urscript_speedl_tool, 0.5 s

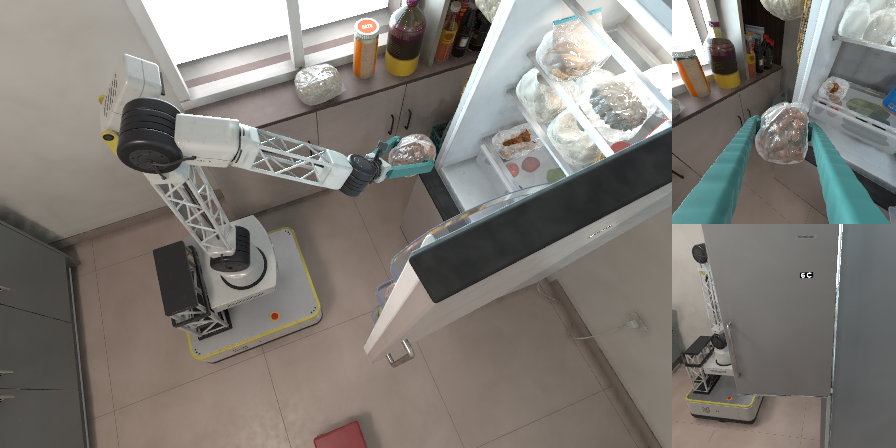R 262 1193 802, 53 61 58, 75 -1 -67, 121. Camera 2206, -1 92 40, 100 1 0

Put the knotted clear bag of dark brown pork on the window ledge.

speedl(in_tool([-0.048, -0.268, -0.025, 0.35, 0.00, -0.29]), a=5)
rq_move(104)
